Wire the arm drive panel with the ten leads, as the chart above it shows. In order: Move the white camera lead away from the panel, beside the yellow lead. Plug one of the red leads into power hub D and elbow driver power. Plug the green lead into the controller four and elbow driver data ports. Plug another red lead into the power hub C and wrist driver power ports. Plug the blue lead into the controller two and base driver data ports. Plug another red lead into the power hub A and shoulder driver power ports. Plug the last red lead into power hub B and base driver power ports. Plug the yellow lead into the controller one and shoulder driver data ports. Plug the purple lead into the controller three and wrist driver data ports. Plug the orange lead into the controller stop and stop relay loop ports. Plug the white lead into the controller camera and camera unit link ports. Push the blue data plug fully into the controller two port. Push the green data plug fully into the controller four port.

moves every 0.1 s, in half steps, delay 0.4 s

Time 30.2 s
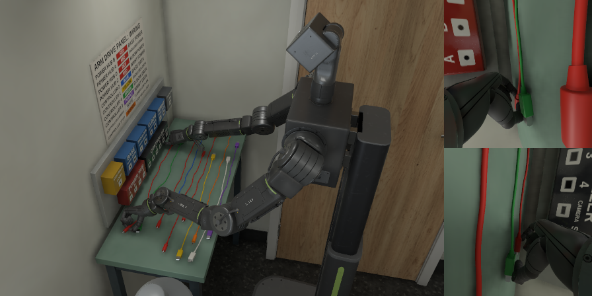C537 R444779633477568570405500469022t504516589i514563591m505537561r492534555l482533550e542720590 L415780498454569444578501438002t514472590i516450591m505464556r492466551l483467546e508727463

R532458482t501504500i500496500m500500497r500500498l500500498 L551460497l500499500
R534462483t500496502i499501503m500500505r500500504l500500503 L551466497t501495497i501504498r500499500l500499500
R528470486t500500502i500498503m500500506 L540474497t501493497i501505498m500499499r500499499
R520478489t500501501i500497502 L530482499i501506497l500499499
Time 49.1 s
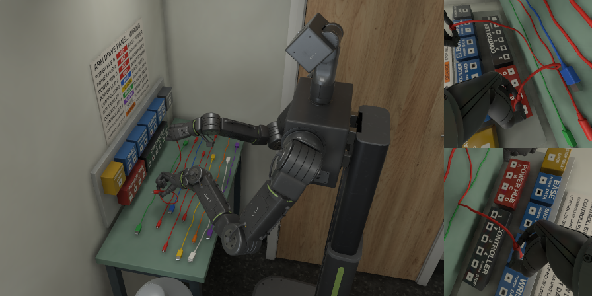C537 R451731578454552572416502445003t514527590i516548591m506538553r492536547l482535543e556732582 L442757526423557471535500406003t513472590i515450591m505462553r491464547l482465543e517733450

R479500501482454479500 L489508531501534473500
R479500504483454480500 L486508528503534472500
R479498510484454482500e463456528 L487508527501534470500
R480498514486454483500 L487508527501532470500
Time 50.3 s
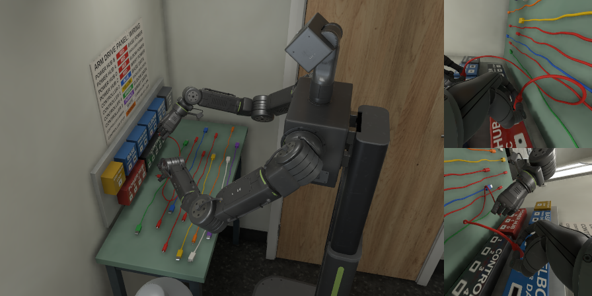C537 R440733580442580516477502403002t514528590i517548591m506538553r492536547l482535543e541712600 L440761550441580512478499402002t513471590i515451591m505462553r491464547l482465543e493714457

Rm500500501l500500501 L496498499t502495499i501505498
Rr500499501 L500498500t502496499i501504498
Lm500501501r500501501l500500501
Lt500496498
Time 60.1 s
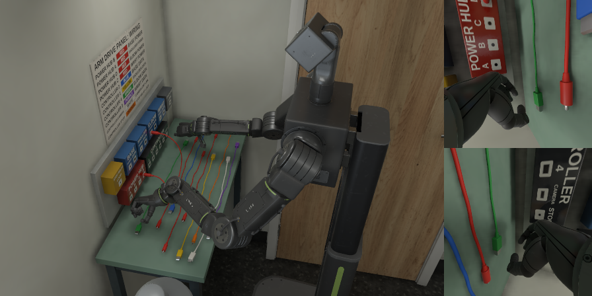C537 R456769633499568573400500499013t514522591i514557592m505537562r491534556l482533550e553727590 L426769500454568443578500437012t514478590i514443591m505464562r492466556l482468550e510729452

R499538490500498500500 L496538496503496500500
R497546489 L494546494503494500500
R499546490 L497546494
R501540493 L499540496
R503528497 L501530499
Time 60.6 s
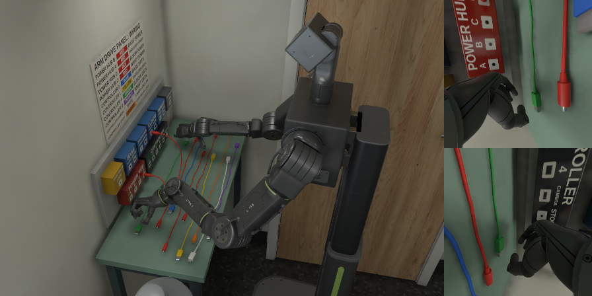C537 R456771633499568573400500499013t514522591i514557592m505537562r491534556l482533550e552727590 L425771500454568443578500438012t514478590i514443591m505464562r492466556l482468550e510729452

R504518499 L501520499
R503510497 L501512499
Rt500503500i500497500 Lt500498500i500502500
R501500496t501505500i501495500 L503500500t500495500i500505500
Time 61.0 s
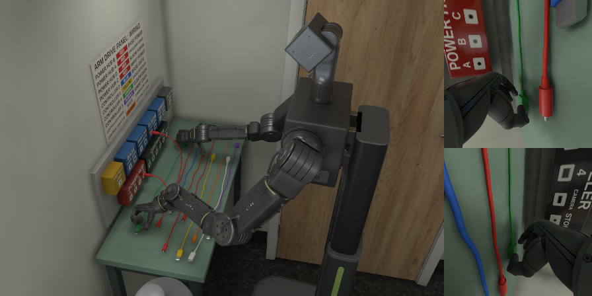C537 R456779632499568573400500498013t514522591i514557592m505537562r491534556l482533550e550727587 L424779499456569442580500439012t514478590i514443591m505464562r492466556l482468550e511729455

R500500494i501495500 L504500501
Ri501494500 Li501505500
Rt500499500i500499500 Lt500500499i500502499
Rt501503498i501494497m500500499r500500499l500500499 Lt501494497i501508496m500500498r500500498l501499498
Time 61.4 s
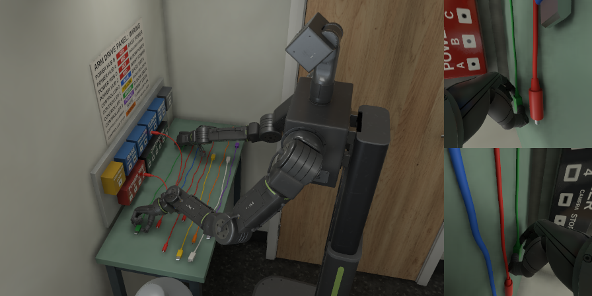C537 R456780632498568573400500498010t514524591i514556592m505537562r491534556l482533550e550727586 L425781499456569442580501439010t514476590i514444591m505464562r492466556l482468550e511729456

Rt501510494i502488493m500500497r500500497l501500498 Lt502488494i503513493m500500497
R504496499t502515492i503485491 L503494500t502486493i503513493r500500497
R503490497i503487493m500500497l501500498 L503486500t503484492i503514493m500500497l500500498
R503478497t502512494i502489495m500500497r500500498l501500498 L503476500r500500498
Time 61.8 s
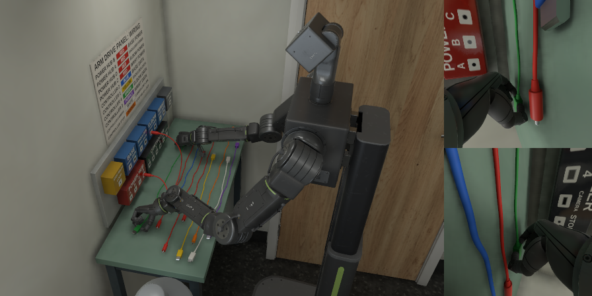C537 R456780631498568573400500498007t514525591i515553592m505537562r491533556l482533550e549727586 L425780499456569442580501439007t514475590i515447591m505464562r492466556l482468550e511729456

R501468496t502508497i501494498r500500498 L503462503t503486493i501513494m500500497r500500498l500500498
R500458492m500500497r500500498l500500498 L504448507t501490495i501508496r500500498l500500498
R501448487r500500498l500500498 L510440510499500501500t501493496i500506497m500500497r500500498
R507440484503500500500m501500498r500500498 L530436510497506503500r500500498l500499498
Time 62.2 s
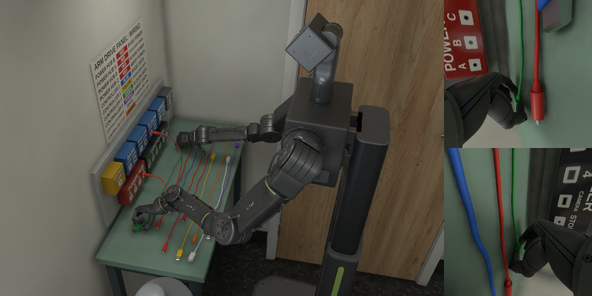C537 R456780631499568573400500498006t514525590i515551591m505537558r492533553l483533547e550727586 L425780500456569442580501439005t514474590i515448591m505463558r492466553l482467547e511729456

R517434480m501500498r500500498l500501498 L554436506494514506500m500500498r500500498
R532430476506500500500t501508496i501493497m500501498r500501498 L579434503493522507500t502492496m500499498r500499498e525512435
R547428473506500500500t501510495i502491496 L593434500490528510500t502490495i501508496l500499499
R552428473508500500500t501512494i502490495r500501499l500501499 L599436500490530510500t502488494i501510495
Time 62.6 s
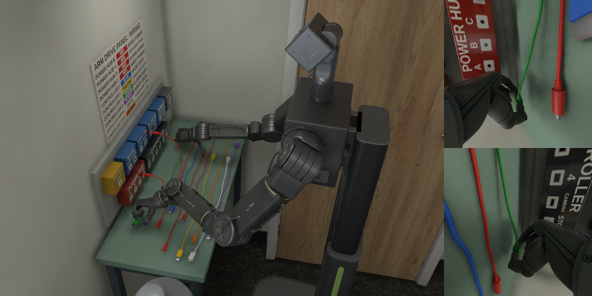C537 R456772630499568573400500498006t515525591i515551591m505537555r492533550l482533545e552728588 L426771501455568442579501439005t514474590i516449591m505463555r492467550l482467545e511729454

R552432473t501513493i502488494r500501499 L598440498490530510500t501487493i501511494r499499499
R548438477506500500500t502515492i502487493 L588446497492526508500t501485492i502513493e538508448
R544446479506500500500t502517491i503485492r500501499 L578452498492524508500t502483491i503514492e545512463
R538454482506500500500 L566458498493520507500r500499499e551516477
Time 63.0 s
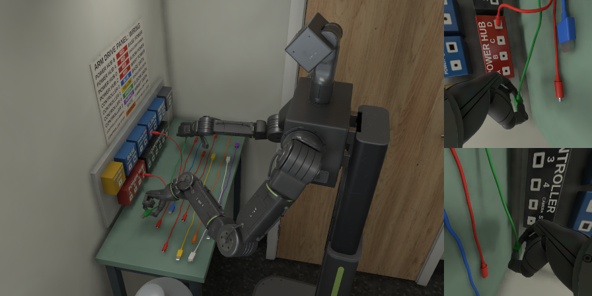C537 R461762626498566575400500498006t515526591i516551591m505538553r492534548l482534543e560730590 L439760502444564447570501429006t515474590i515449591m505462553r492466548l482465543e516731443

R533462484506502500500t502518490i503484491r499501499 L555464498494516506500t502483491i502515492e551518489
R524470487 L542472497496512504500i503515492e544516493
R518478490 L531480497496510504500e534512497
R511486494t501513493i501488494r500501500 L520488497t502485492i501513493e523508500
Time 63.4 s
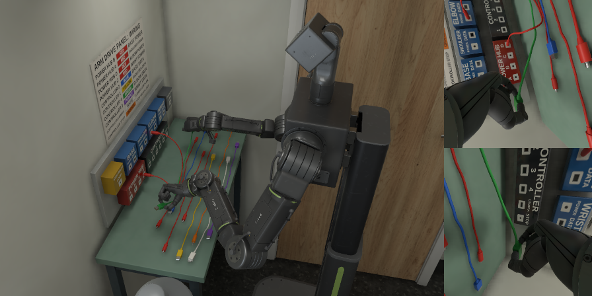C537 R468753623498564577400500497006t515526591i515551592m505538553r492535547l482535543e565731591 L450753502435559452561501420006t515474590i515449591m505462553r491465547l482465543e520732437

Rt501509496i500493497l500501500 Lt501489495i501509496l500500499
Lt501492496i501507497
hold
hold
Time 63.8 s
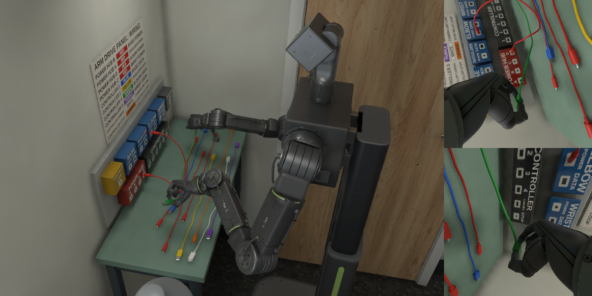C537 R471749621498563578400500498006t514526591i516551592m505538553r491536547l482535543e568731592 L456749502431557455555501416005t515474590i515449591m505462553r491464547l482465543e528735435

hold
hold
B503501495
B511503483
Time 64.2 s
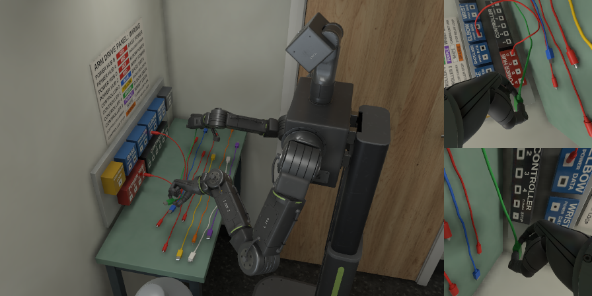C537 R472748621499563578400500498006t514526591i515551592m505538553r491536547l482536543e569731592 L457748502430556455554500416006t515474590i515449592m505462553r491464547l481465542e529735435

L500500500 B519504470
B521504468
B514503479
hold
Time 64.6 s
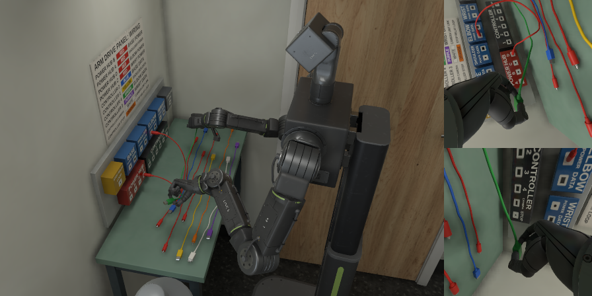C537 R472748622499562578400500499006t514526591i515551592m505538553r491536547l482536543e569731592 L456748503430556456553500415006t515474590i515449592m505462553r491464547l481465542e529735435

R513492496501500501500
R514490494
hold
hold
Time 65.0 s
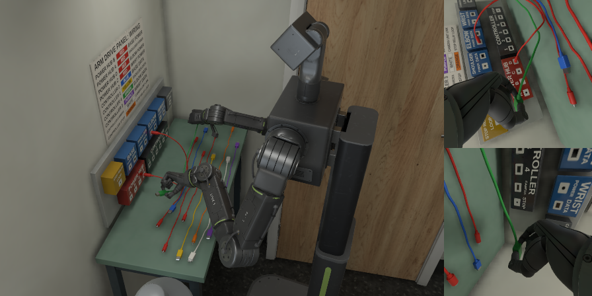C537 R473749631506563578400501507006t514526591i515551592m505538553r491536547l482536543e569731593 L448749514427556461547500412006t515474590i515449592m505462553r491464547l481465542e516736440

hold
hold
hold
R506488489500496500500 L508490506500506500500
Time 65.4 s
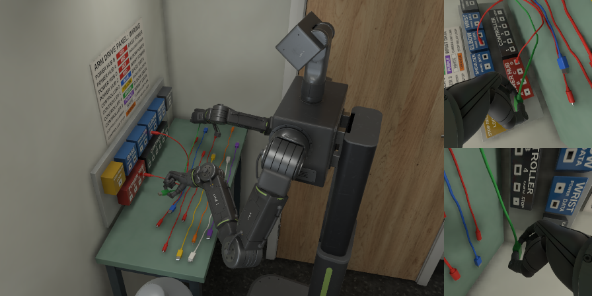C537 R475748630505562578400500506006t514526591i515551592m505538553r491536547l482536543e569731593 L450748513427556461547500412006t515474590i515449592m505462553r491464547l481465542e516735440

R504482479501490501500 L511482517499510501500
R504470465503482500500 L516470530499518504500
R503462452503476500500 L520460542499526504500
R497462435503468500500 L524450558499534507500
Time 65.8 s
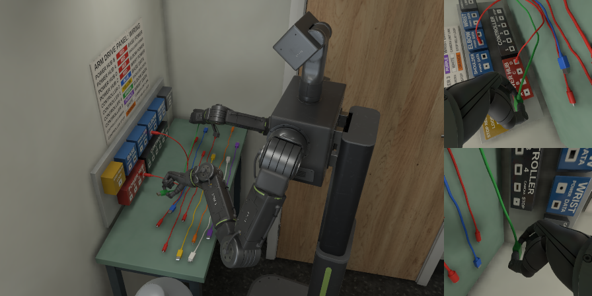C537 R474748630505562578400500506006t514526591i515551592m505538553r491536547l482536543e569731593 L450748513427556461547500412006t515474590i515449592m505462553r491464547l481465542e516736440

R486470421503464500500t502510495i502491496 L523444574500540508500t499492496
R470486411504460501500t502512494i502489495 L517446588499544510500t500491496i502508497
R457504404503458503500t502514492i502488493 L509448596499546513500t500489495i502509496
R453516405503458503500t502515491i502487492 L502450600499546513500t501487493i502511494
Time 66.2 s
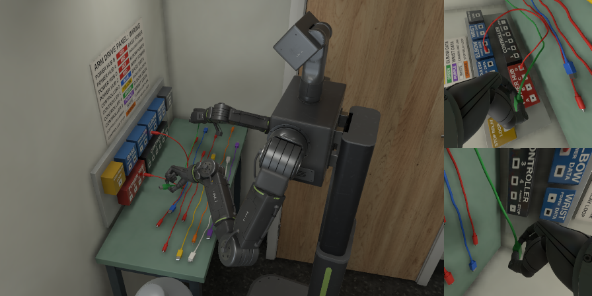C537 R474743624496561579400500495006t514526591i515551592m505538553r491536547l482536543e572731595 L452743520421554470535500406006t515474590i515449592m505462553r491464547l481465542e514735441

R453520408501458501500t502517490i503485491 L499450598499544513500t502486493i502513493
R457518418501464501500t502518490 L497456588500540511500t502485492i502514492
R465514431501468501500 L500462574501534510500t503483491i502516491
R472510446501476501500 L500472557501526507500
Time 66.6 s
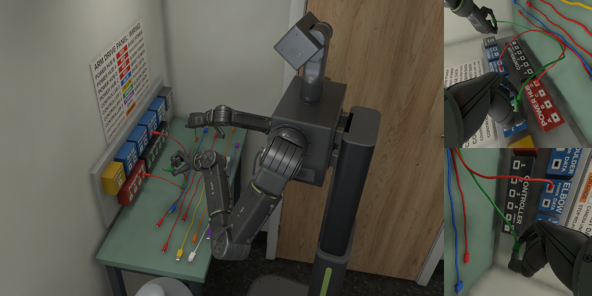C537 R468742609478559577404500473006t515526591i515551592m505538553r491536547l482536543e571731594 L454734535413548489513501401005t514474590i516448592m505462553r491464547l481465542e507733446

R482508459501482501500 L500478540500520506500t503483490
R490504476t502516491i503486492 L500486523i503517490
R496500487500494500500t501511494i501491495 Lt503486493i503513493
Rt501509496 Lt502491496i501508496
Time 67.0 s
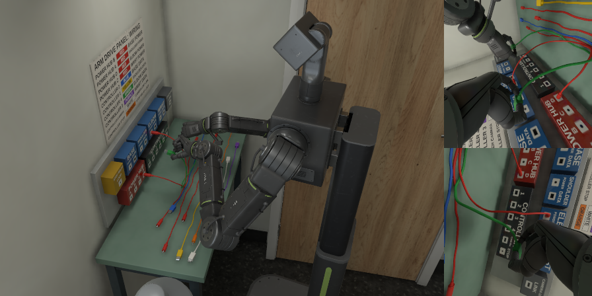C537 R461745598464558573410500456006t515526591i515551592m505538553r491536547l482536543e568731593 L453728548410544506493500400005t513473590i515448592m505462553r491464547l481465542e500729452

R501498499
hold
Ri502491496 Lt502491496i501508496
hold
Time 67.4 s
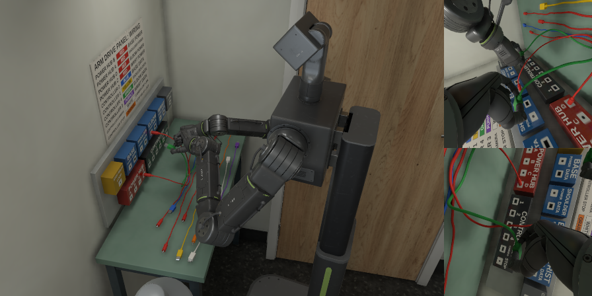C537 R459746595461558571412500452006t515526591i515551592m505538553r491536547l482536543e567731593 L453727551410542510488500401005t514473590i518449593m505462553r491464547l481465542e498728453

Re500516472
Re501530442
Re501540414
Re498540400
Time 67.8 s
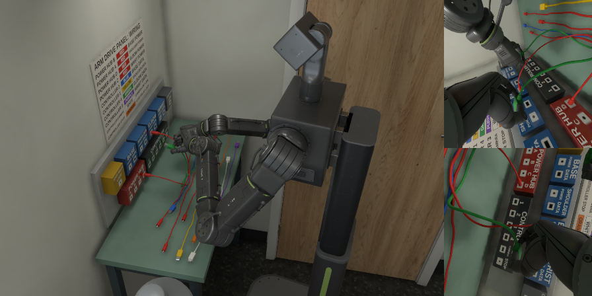C537 R459746595461558571412500452006t515525591i515551592m505538553r491536547l482536543e567731593 L453727551410542511488500401005t514473591i515448592m505462553r491464547l481465542e498728453

Rt501511495i501489494e497532407
Rt501509496i501491495
Rt501511495i502490494
Rt501509496i502491496
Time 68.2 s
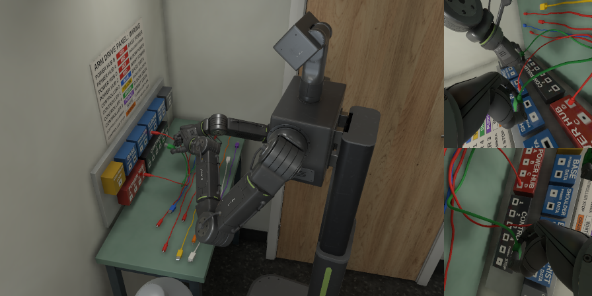C537 R459746595461559571412499452006t515526591i516550592m505538553r491536547l482536543e568734587 L453727551410542511488500401005t514474591i515448592m505462553r491464547l481465542e498728453

hold
hold
hold
R499502499500496500500 L500500506500502497500
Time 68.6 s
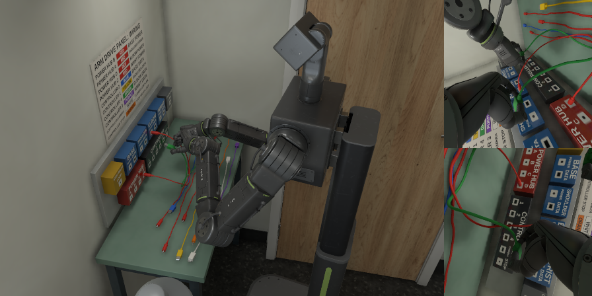C537 R459746595461558571412500452006t515525591i515550592m505538553r491536547l482536543e567738576 L453727551410542511488500401005t514474591i515448592m505462553r491464547l481465542e498728453

R493508499499490499500 L497500514499502496500
R486516500496482496500 L493502527499504493500
R482522501494476494500 L490504538497506489500
R477530503492468492500 L486504551496508484500
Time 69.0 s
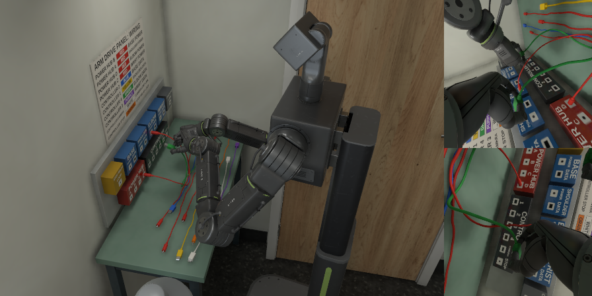C537 R459746595461558571412500452006t515525591i516550592m505538553r491536547l482536543e567738575 L453727551410542511488500401005t514474591i515448592m505462553r491464547l481465542e498728453

R473534501490462490500t501511495i501490494 L483506559494508480500
R470538501490458490500t501513494i501488493 L482506564494510480500t502489495i502510495
R469538503489456489500t501515493i502487492 L482506566494510480500t502488494i502511494
R467538504489456489500t502516492i503485491e463450571 L482506566493510479500t502486493i502513493
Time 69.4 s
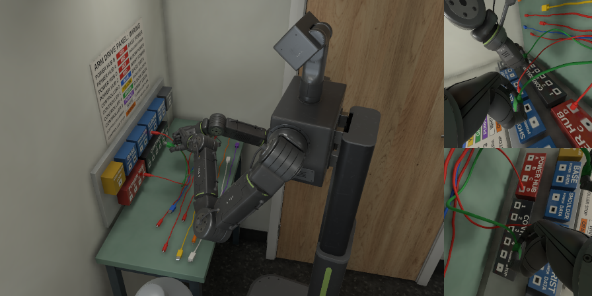C537 R457748595456560566417501444006t515525591i516550592m505538553r491536547l482536543e567737579 L452727556412546512486499401005t514474591i515448592m505462553r491464547l481465542e496727457

R469536506489456489500t502518491i503484490e456448564 L482504566493510479500t502484491i503514491
R472532509490454490500t503518490i502483489e452448554 L482506566493510479500t502483490i503516490
R476524513492454492500 L482506566496508479500t503482490i504516490
R479514516493454493500 L480504568496506479500
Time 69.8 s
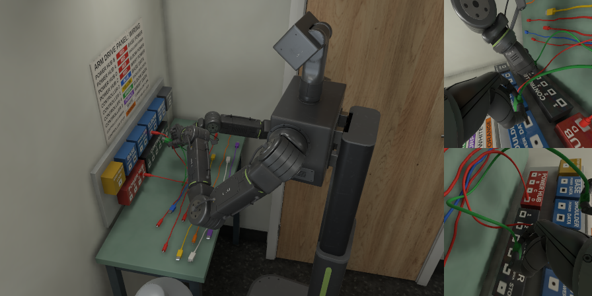C537 R450756595445567550434502425005t514526591i517550592m505538553r491536547l482536543e562730594 L448729567419557514481497402005t515474591i515448592m505462553r491464547l481465542e490722468

R480508517494456494500 L480502568497504480500
R483504517494456494500 L483502562496502482500e485444569
R484502516494460494500 L486500557496500484500e483438562
R486500511494466497500 L487500547497500486500e483440554
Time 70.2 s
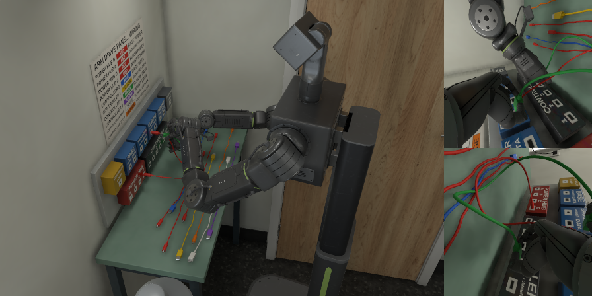C537 R446761596439572533454501411005t514526591i515550592m505538553r491536547l482536543e555722601 L445731579427566516476496403005t515473591i515449592m505462553r491464547l481465542e487715479

R489500509496472499500t502517491i503484490 L487498538497500489500e489448545
R493498504499480499500t501513494i502488493 L492498525e492460534
R497498500499486499500t501509496i502491496 L496498516500500494500e494470523
Ri502491495 L499498507t501484491i503515491
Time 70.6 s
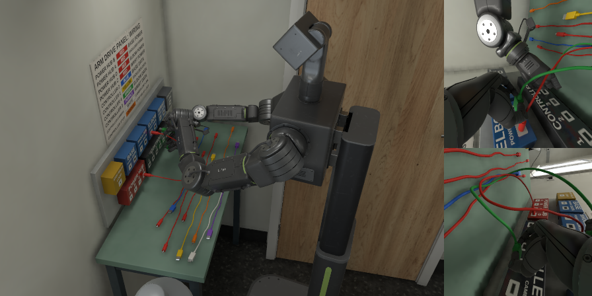C537 R443762598436575518473500404005t514526591i515550592m505538553r491536547l482536543e549718602 L443732588433573514475496403005t516474591i515449592m505462553r491464547l481465542e486709487

L501498501t500489494i502510495
Lt500491496i502508496
Li501508496
hold
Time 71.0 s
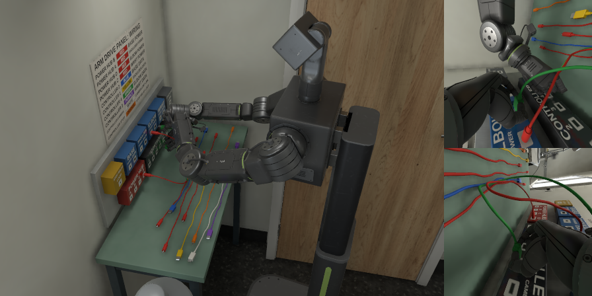C537 R442762599435575510484498401006t514526591i515550592m505538553r491536547l482536543e543715601 L441732592436576514475496403005t516474591i515449592m505462553r491464547l481465542e484702493

hold
hold
hold
L503498494
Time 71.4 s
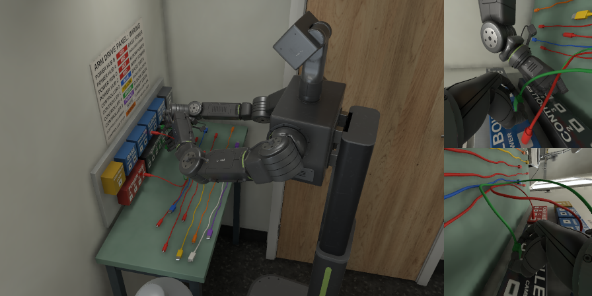C537 R442762599435575509485498401006t514526591i515550592m505538553r491536547l482536543e542715601 L441732593437576514475496403005t515474591i515449592m505462553r491464547l481465542e484701494

hold
hold
L501496496
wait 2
R500498497500502503500 L500498497501498499500
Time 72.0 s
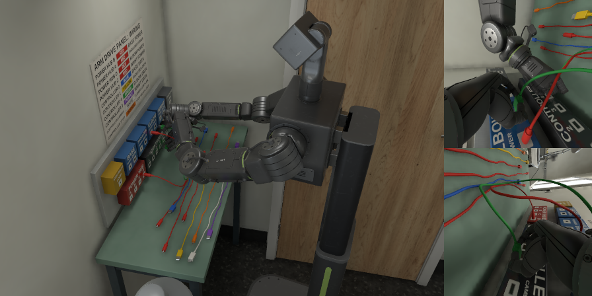C537 R442762599435575509485498401006t514525591i515550592m505538553r491536547l482536543e542715601 L442732592437576514475497403005t515474591i515449592m505462553r491464547l481465542e484701493

R499498499501502507500 L497500497503494497500e496492501
R499498499503504508500 L497500497503492497500e494490503
R497498500 L497498497504492499500
R494498500501502504500 L496498499e493484504
R492496500 L492498500e492480506
R490496499 L486498500e490476507
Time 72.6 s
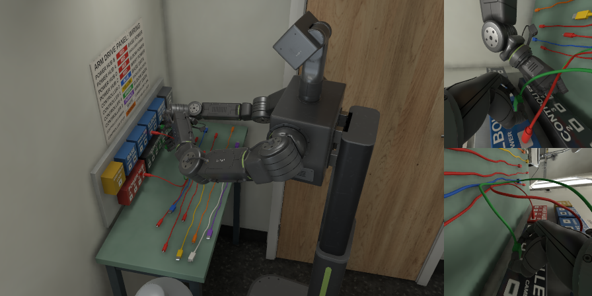C537 R441762599434575509484498401006t514525591i515550592m505538553r491536547l482536543e543715601 L441732592437577514476497403005t515474591i515449592m505462553r491464547l481465542e484701493

R489498500 L484498499e492476508
R489498500 L486498500e494478508
R490498501 L489498500e496480510
hold
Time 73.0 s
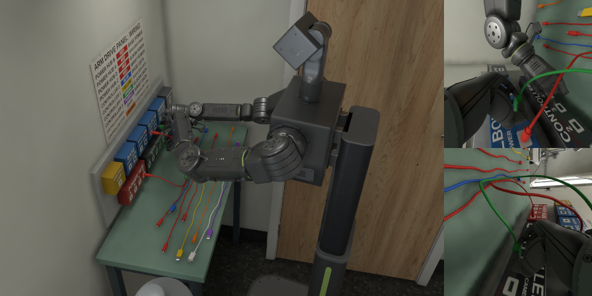C537 R440762600432573511483498402006t514525591i515550592m505538553r491536547l482536543e542716600 L440732593437577513479499402005t515474591i515449592m505462553r491464547l481465542e482698494

L497498497
Rt501511495i502490495 L497498497
Rt501512494i502489494 Lt500489495i501510495
Rt501514493i502487492 Lt500488494i502511494
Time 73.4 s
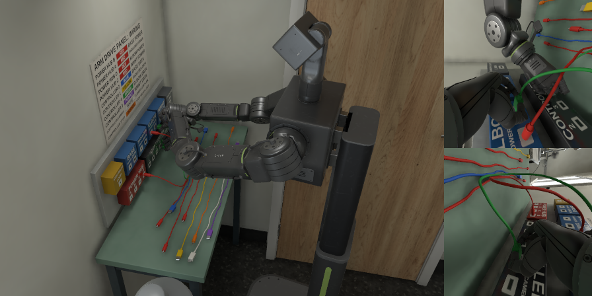C537 R438762600432573511483498401006t515525591i515550592m505538553r491536547l482536543e540715599 L438732593437577513479499402005t515474591i515449592m505462553r491464547l481465542e481695494

Rt501516492i502485491 Lt501486493i503513493
Rt501514493i501487492 Lt501484492i503514492
R500498494t501516492i500486491 Lt501483490i501516490
Rt501517491i500484490 Lt501482490
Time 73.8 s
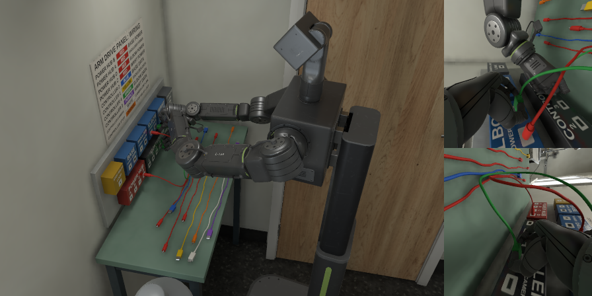C537 R438762600432572511483498402006t515525591i516550592m505538553r491536547l482536543e540714599 L437732593437577513479499402005t515474591i515449592m505462553r491464547l481465542e481695495

Rt502519490i502483489
Lt501484492i503514492
Lt501483490i503516490
R499498499501502507500t503523486i505479485 L500498497501500504500t502478486i504520486l500500501
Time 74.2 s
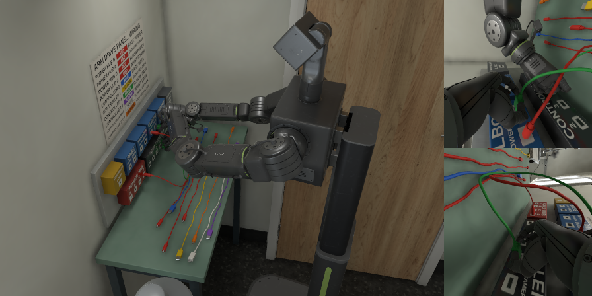C537 R438762600432572511483498402006t515525591i517550592m505538553r491536547l482536543e540714599 L437732593437577513479499402005t515474591i516449592m505462553r491464547l481465542e481695495

R496498499503502517500t503524485i505478484 L500500497503500514500t503477485i505521485e494494494
R492498500504502518500 L499502499504502521500e490492490
R487498501503500514500t503525484 L497502497504502527500t502481489i503518489r500499500l501500500e489490489
R484498501 L492502497506502523500t501480488i504518488
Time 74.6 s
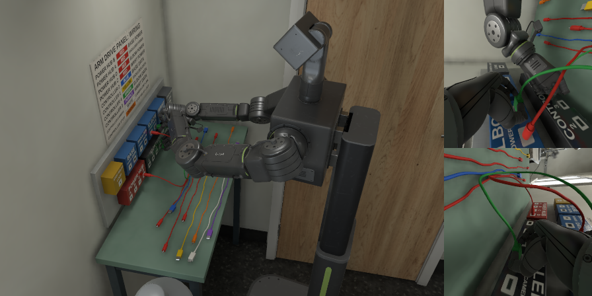C537 R438762600432572511483499402006t515525591i515550592m505538553r491536547l482536543e540715599 L437732593437577513479499402005t515474591i516449592m505462553r491464547l481465542e481695494

R483498500 L487500499t502478486i505520486e493484499
R482498501 L483500497501502507500t502476484i505522484e493480504
R479500504 L479500499e493476507
R477500503501498501500 L476502499e496480510
